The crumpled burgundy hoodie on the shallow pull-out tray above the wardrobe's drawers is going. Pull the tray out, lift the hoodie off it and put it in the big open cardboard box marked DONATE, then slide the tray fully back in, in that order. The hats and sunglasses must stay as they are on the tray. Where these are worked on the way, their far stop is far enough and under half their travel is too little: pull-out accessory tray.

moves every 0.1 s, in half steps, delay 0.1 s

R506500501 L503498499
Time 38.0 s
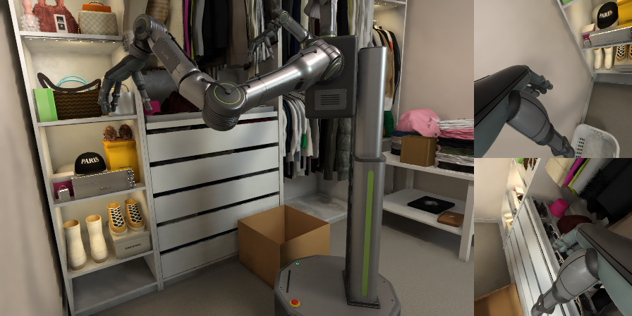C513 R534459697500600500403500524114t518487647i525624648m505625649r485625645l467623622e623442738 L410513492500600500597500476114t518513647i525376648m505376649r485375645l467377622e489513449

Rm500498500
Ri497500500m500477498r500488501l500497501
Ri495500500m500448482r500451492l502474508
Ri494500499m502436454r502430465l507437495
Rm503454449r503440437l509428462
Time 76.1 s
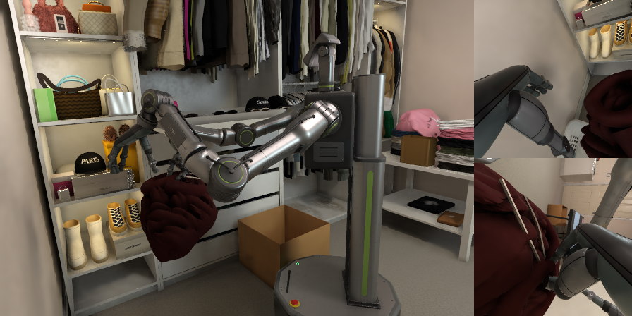C513 R433583524461564434590510457012t519535647i519576649m508554574r488551566l474550560e503555603 L410566491500600500597500476114t518513647i525376648m505376649r485375645l467377622e490564449

R505536503e496530500 L504538502e495546504
R505530503e496528500 L504532502e495544504
R505522503e496522500 L504526502e495536504
R507514504e496514500 L504516502e495528504
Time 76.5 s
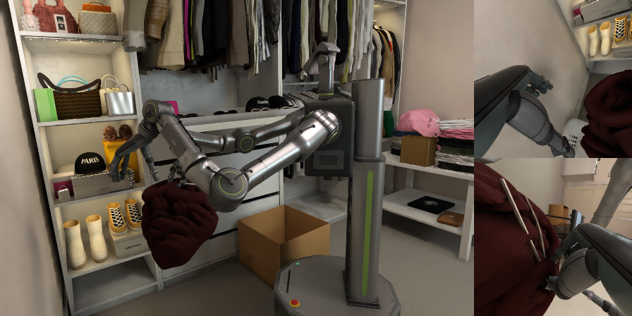C513 R433590524461564434590510457012t519535647i519576649m508554574r488551566l474550560e503563603 L410573491500600500597500476114t518513647i525376648m505376649r485375645l467377622e490572449

R507506504t502539483i507459480e496502500 L504508502e495518504
hold
hold
hold
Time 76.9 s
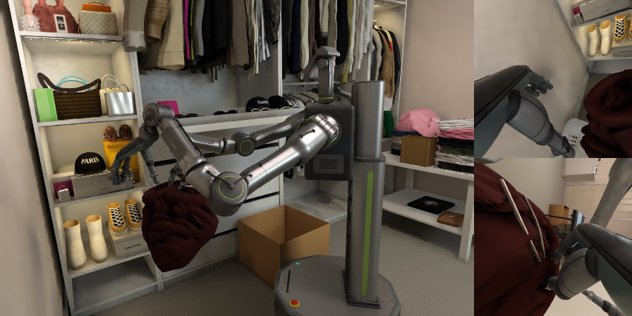C513 R434592524461564434590510457012t519535647i519576649m508554574r488551566l474550560e503566603 L410575491500600500597500476114t518513647i525376648m505376649r485375645l467377622e489575449

R505506507
R504520513500500500500
R503536520
R503546524502498501500
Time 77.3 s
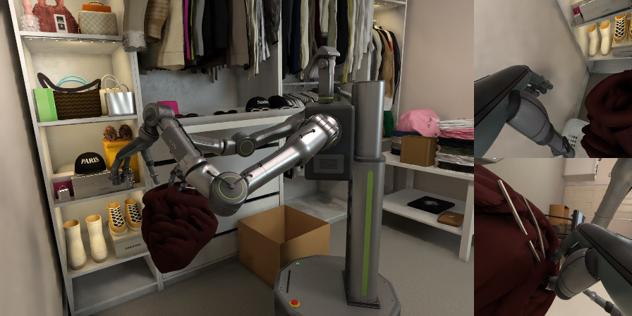C513 R433594525461564434590510457012t518535647i519576649m508554574r488551566l474550560e503567603 L410575491500600500597500476114t518513647i525376648m505376649r485375645l467377622e489575449

R503556529503498499500
R505564534
R506574546503500499500
R505580556
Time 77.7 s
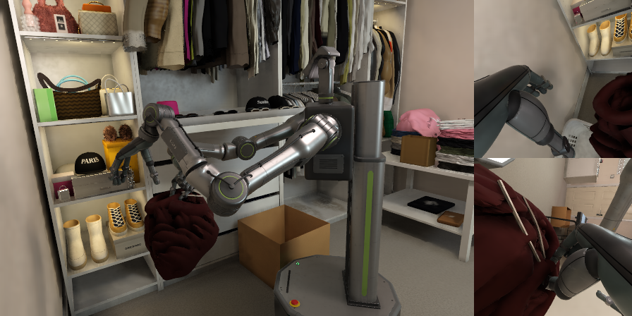C513 R433605530462565434590510458012t518535647i519576649m508554574r488551566l474550560e504572605 L410575491500600500597500476114t518513647i525376648m505376649r485375645l467377622e489575449

R506584571503500499500
R509582583503500499500
R514576595503500499500
R518570601504502500500
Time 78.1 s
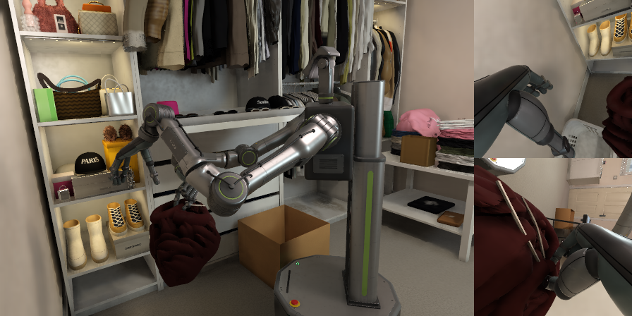C513 R434621542462566435590510458012t518535647i519576649m508554574r488551566l474550560e506583611 L410575491500600500597500476114t518513647i525376648m505376649r485375645l467377622e489575449

R521560608
R526552610503506499500
R531544615502508501500
R535538615500512500500
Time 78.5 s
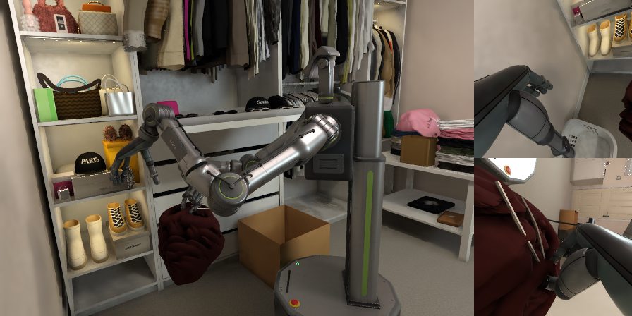C513 R437632561461567437589511456012t518535647i519576649m508554574r488551566l474550560e511598620 L410575491500600500597500476114t518513647i525376648m505376649r485375645l467377622e489575449

R537532616500514500500
R542528616501516498500
R546524616501520498500
R549520615501524498500
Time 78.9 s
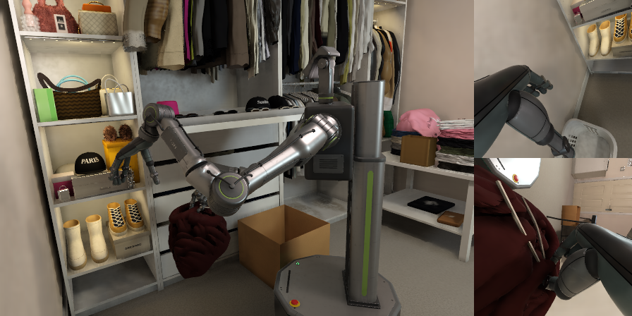C513 R443639581456568441585511449012t518535647i519576649m508554574r488551566l474550560e521613630 L410575492500600500597500476114t518513647i525376648m505376649r485375645l467377622e489575449

R552516612500528500500
R555514612500530500500
R558512611500534500500
R560510610500536500500
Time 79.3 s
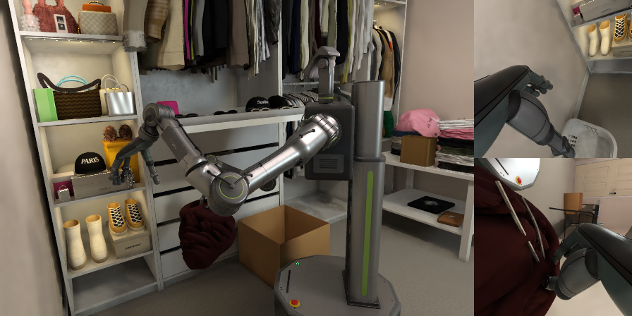C513 R452643601446568450575511435012t518535647i519576649m508554574r488551566l474550560e534626641 L410575492500600500597500476114t518513647i525376648m505376649r485375645l467377622e489575449

R561508608500538500500
R565506605500540500500
R565506601500542500500
R567504597500542500500
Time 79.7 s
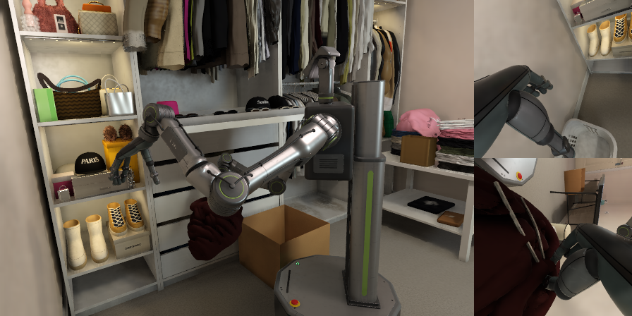C513 R462645621436568464557511419012t518535647i519576649m508554574r488551566l474550560e550637653 L410575492500600500597500476114t518513647i525376648m505376649r485375645l467377622e489575449

R567502593500542500500
R566502590500540500500
R565500587500540500500
R566500586500542500500
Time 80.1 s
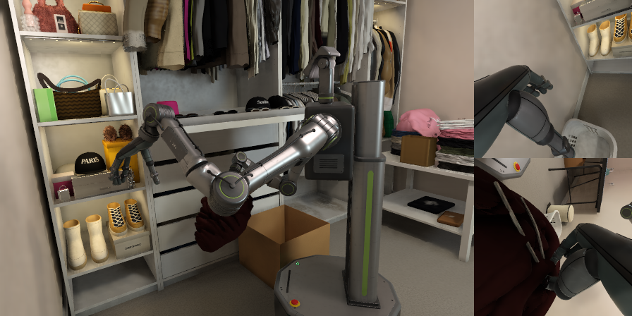C513 R473646638429568482535511407012t518535647i519575649m508554574r488551566l474550560e568643665 L410575491500600500597500476114t518513647i525376648m505376649r485375645l467377622e489575449

R567498584500542500500
R568500582500542500500t504539483
R569498580500542500500
R570498579500542500500
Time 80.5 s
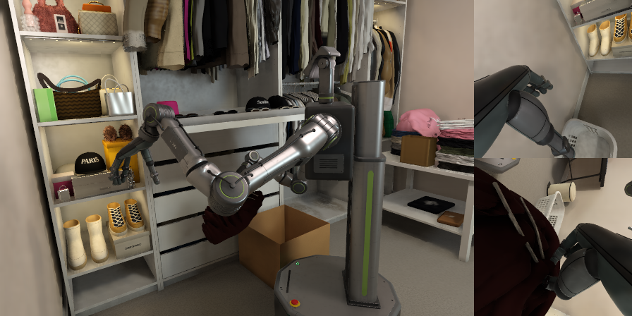C513 R484646653428569500511511401012t518535647i519575649m508554574r488551566l474550560e586644676 L410575492500600500597500476114t518513647i525376648m505376649r485375645l467377622e489575449

R572498580502542501500
R572498580502542501500
R574498579501542503500
R577498578499542502500
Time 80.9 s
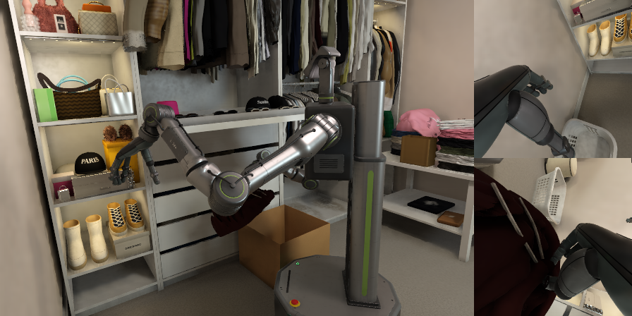C513 R497647668430569519485511402012t518535647i519575649m508554574r488551566l474550560e606642686 L410575492500600500597500476114t518513647i525376648m505376649r485375645l467377622e489575449

R581500580500542500500
R581500580502542501500
R585502580502542501500
R588502579502542501500
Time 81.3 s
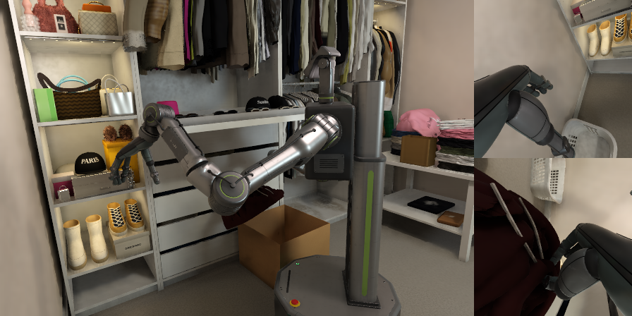C513 R510647683437569535461511409011t518535647i519574649m508554574r488551566l474550560e627634696 L410575492500600500597500476114t518513647i525376648m505376649r485375645l467377622e489575449

R592504579502542501500
R593508577502542501500t505540483i507461481
R597512574502540501500
R598516568502538501500
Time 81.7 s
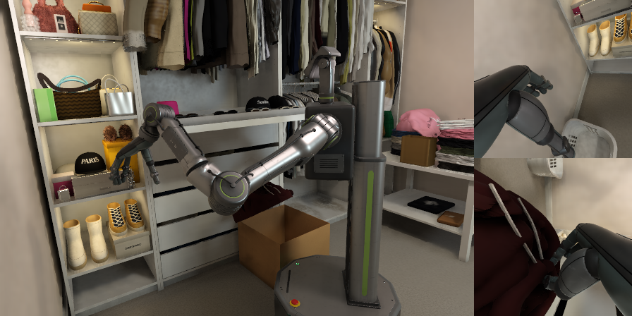C513 R527649697448570550439511422011t518535647i519574649m508554574r488551566l474550560e648620704 L410575492500600500597500476114t518513647i525376648m505376649r485375645l467377622e489575449

R597522561503534499500
R592528554504530497500
R582534547505526496500
R572536539504524497500
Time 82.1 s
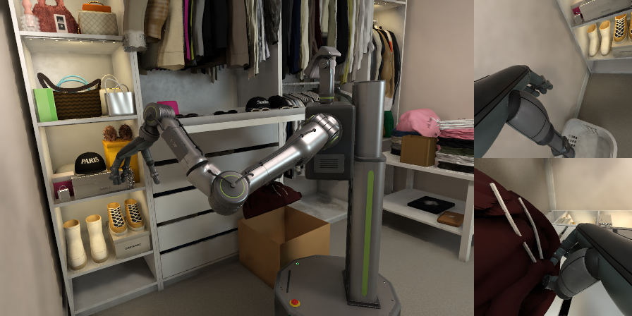C513 R543653708460570559425512435011t518535647i519574649m508554574r488551566l474550560e665606706 L410574492500600500597500476114t518513647i525376648m505376649r485375645l467377622e489575449

R560534531500522500500
R551530524499520502500
R540526518498518504500t505541482i508459480
R529520513498514504500
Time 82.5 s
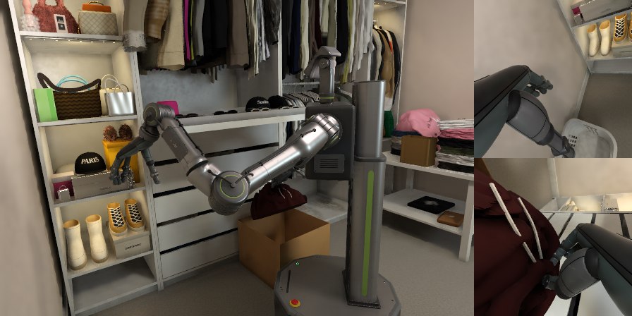C513 R554660714468570564417511445010t518536647i519574649m508554574r488551566l474550560e674602702 L410574492500600500597500476114t518513647i525376648m505376649r485375645l467377622e489575449

R519512507
Rt503528487i505473486
R504506502t504528486i506473485
R502500501t499491504i498512504m500498514r500497512l501497511
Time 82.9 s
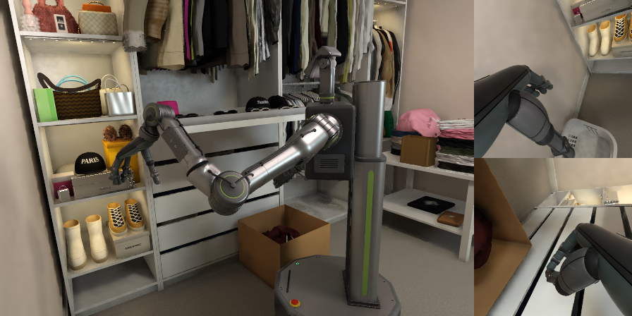C513 R557662715470570564414510449000t518549644i521560645m508554574r488551566l474550560e677602699 L410575492500600500597500476114t518513647i525376648m505376649r485375645l467377622e489575449

Rt499494504i498508504
Rt500498503i499506503r500498510
Rt500503501i500500501
Rt500506500i500496500
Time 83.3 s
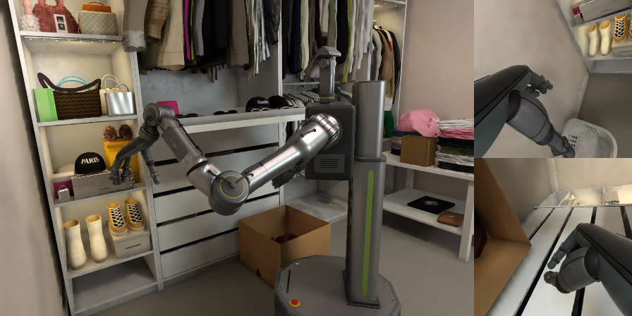C513 R557662715470570565414510449000t518544648i519567649m508552588r488548578l475547571e677602698 L410575492500600500597500476114t518513647i525376648m505376649r485375645l467377622e489575449

Rt500500501i500500501
R504514497496502498500t500493500i499506500
R506536496491504495500t500489500i499510500
R512564495484506492500t500488500i499512500
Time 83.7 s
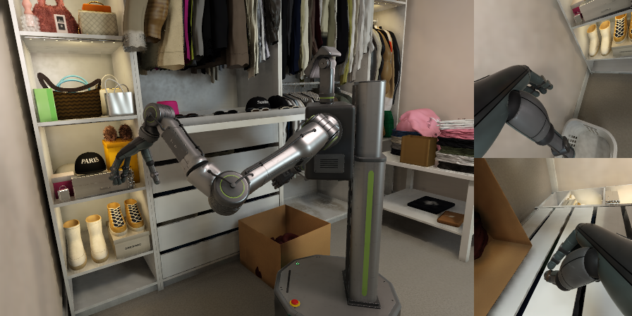C513 R557663715471571564414510450000t518543648i519568649m508552588r488548578l475547571e677602698 L410575492500600500597500476114t518513647i525376648m505376649r485375645l467377622e489575449

R514584494480508487500t500488500i499512500
R517600489476508485500t500488500i499511500
R518610487474508485500t500488500i499511500
R519614485475506483500t500488500i500511500
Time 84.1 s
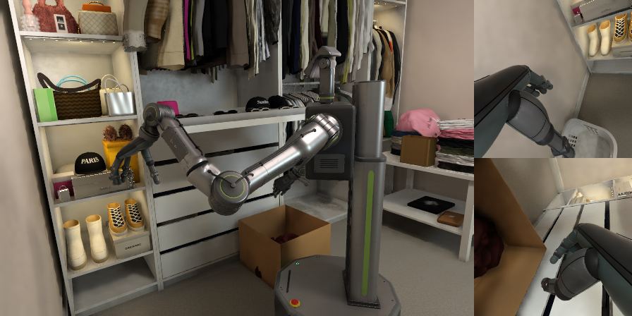C513 R560679713479580556413510452021t518529648i518583649m508552588r488548578l475547571e674610692 L410575492500600500597500476114t518513647i525376648m505376649r485375645l467377622e489575449

R520616483475504483500
R519616481477502484500
R522616480479502485500
R520616479480500485500
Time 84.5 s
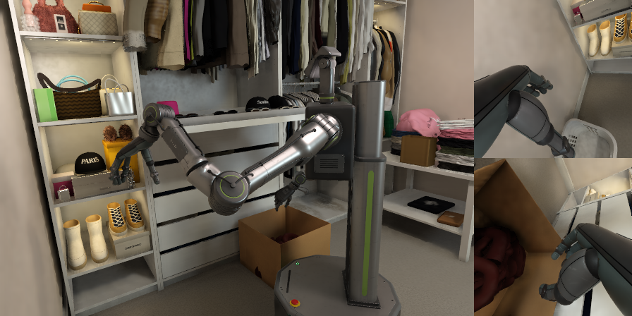C513 R564700710489589545413513453035t517519648i518592649m508552588r488548578l475547571e669620684 L410575492500600500597500476114t518513647i525376648m505376649r485375645l467377622e489575449

R523616478481498484500
R521616477483498485500
R522616475485496486500
R523614473486496488500
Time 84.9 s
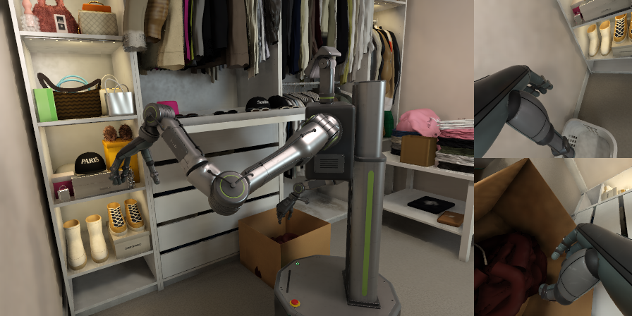C513 R568721705497594535414516451036t517519648i518592649m508552588r488548578l475547571e662629678 L410575492500600500597500476114t518513647i525376648m505376649r485375645l467377622e489575449

R524612472488494489500
R523602473490494488500
R520592474492494489500
R518574478494494490500
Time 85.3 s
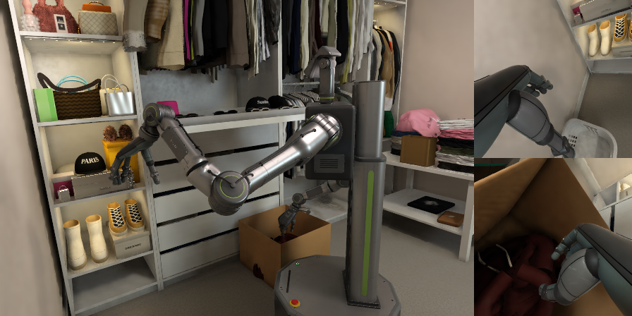C513 R572741700502596529417518447036t517519648i518592649m508552588r488548578l475547571e653636672 L410575492500600500597500476114t518513647i525376648m505376649r485375645l467377622e489575449

R514556482
R508534488
hold
hold
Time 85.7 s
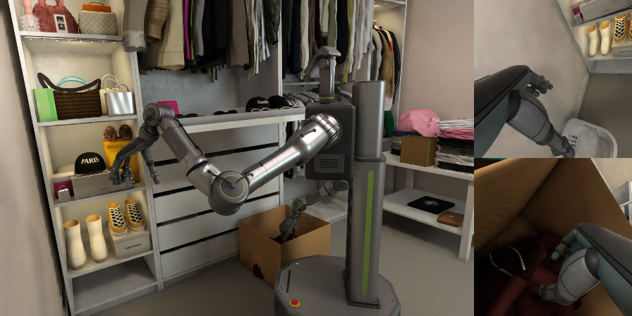C513 R574750697505596527419519444036t517519648i518592649m508552588r488548578l475547571e647640670 L410575492500600500597500476114t518513647i525376648m505376649r485375645l467377622e489575449

hold
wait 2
R500500500
R496502498
R495502497
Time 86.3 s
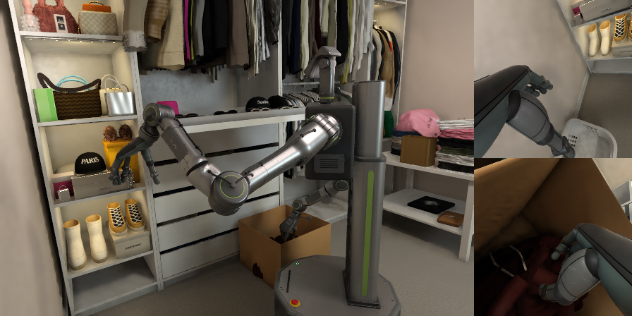C513 R574750697505596527419520444036t517519648i518592649m508552588r488548578l475547571e646640670 L410575492500600500597500476114t518513647i525376648m505376649r485375645l467377622e489575449

hold
R498500499
hold
hold
R497514505498502499500
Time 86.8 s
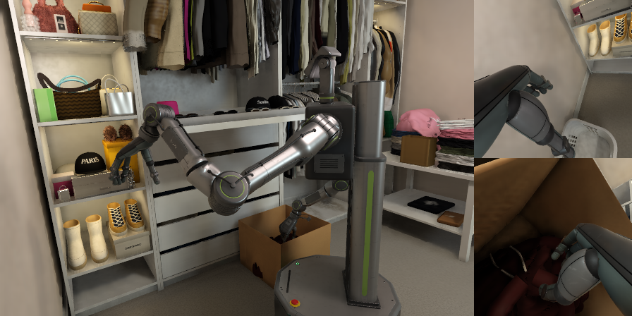C513 R573751697505596527419520444036t517519648i518592649m508552588r488548578l475547571e646640669 L410575492500600500597500476114t518513647i525376648m505376649r485375645l467377622e489575449

R495528511498504499500
R492542516
R494546517501506498500
R496544516
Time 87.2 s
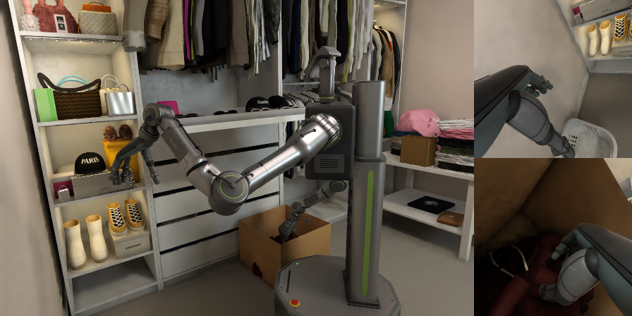C513 R572756699506596526418520446036t517519648i518592649m508552588r488548578l475547571e642642671 L410575492500600500597500476114t518513647i525376648m505376649r485375645l467377622e489575449

R500540513
R503536513
R503536511
R502534510
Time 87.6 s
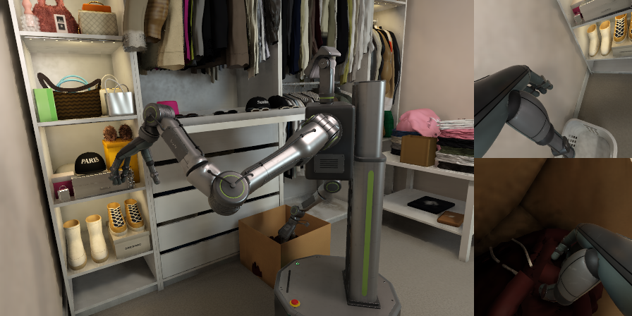C513 R572763701507596526417520447036t517519648i518592649m508552588r488548578l475547571e634644672 L410575492500600500597500476114t518513647i525376648m505376649r485375645l467377622e489575449

R503530508
hold
R507516508t501505500i500499501
Rt501507500i500497501
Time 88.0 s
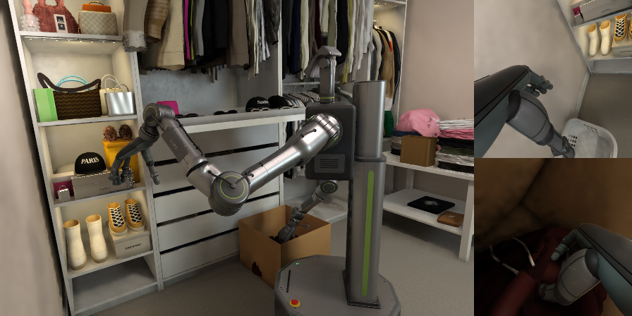C513 R572766701505597525417519447034t517519648i518589648m508552588r488548578l475547571e629644673 L410575491500600500597500476114t518513647i525376648m505376649r485375645l467377622e489575449

R507516508502502496500t500502500
Ri500496501
Ri500496500
Ri500495500
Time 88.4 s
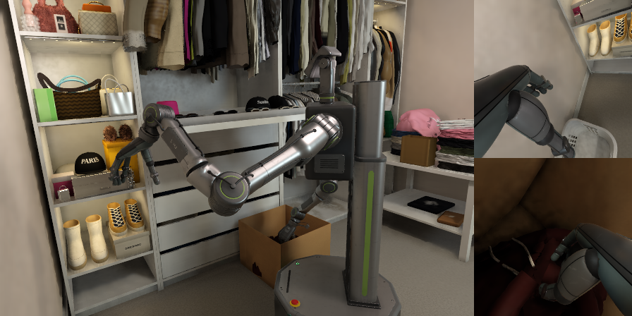C513 R571766701505597525417518447033t518519648i518588649m508552588r488548578l475547571e629644673 L410575491500600500597500476114t518513647i525376648m505376649r485375645l467377622e489575450

Rt500501500
hold
hold
R508516511
Ri500496501
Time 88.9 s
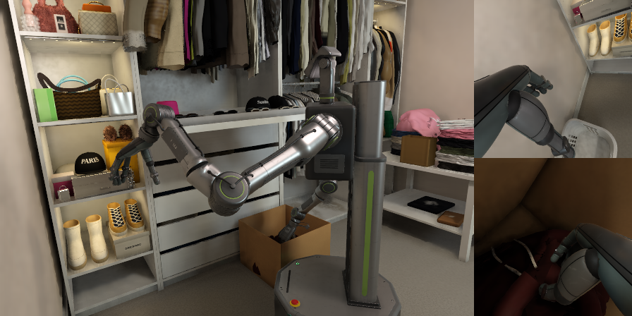C513 R572767702506597525417519447032t518519648i518584649m508552588r488548578l475547571e629645673 L410575492500600500597500476114t518513647i525376648m505376649r485375645l467377622e489575450

hold
hold
Ri500495500
Ri500494500
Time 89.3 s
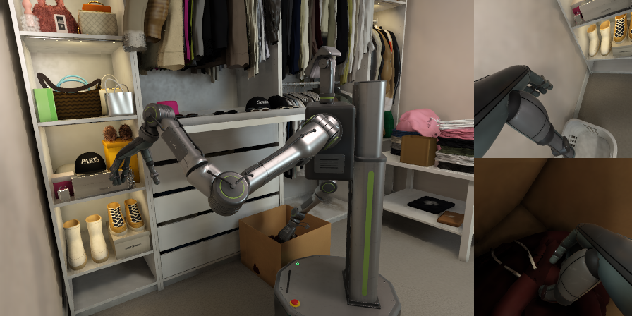C513 R572767702506597525417519447032t517517648i518581649m508552588r488548578l475547571e629645673 L410575491500600500597500476114t518513647i525376648m505376649r485375645l467377622e489575450

Rt501503500
R502502505t501506499i499511499
R502494505i499516499
R501486507502502501500i499518499
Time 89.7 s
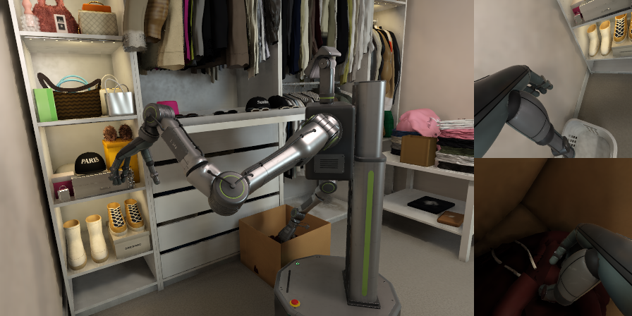C513 R573767702507596526417520447030t517519648i518582649m508552588r488548578l475547571e628645673 L410575492500600500597500476114t518513647i525376648m505376649r485375645l467377622e489575450

R499480506502502505500t501504500
R499482511503502513500i500499500
R498488513502502517500i501495501
R498494513503504515500
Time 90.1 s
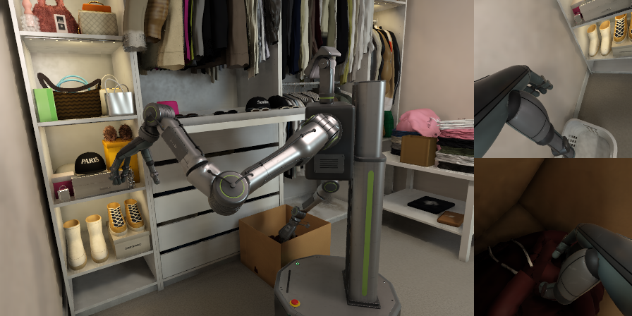C513 R572765704503596527416517448033t519522648i517594649m508552588r488548578l475547571e632644673 L410574492500600500597500476114t518513647i525376648m505376649r485375645l467377622e489575449

R499496511
R500498504t498501500i500499500
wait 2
Rt498501500
R502504501501498503500
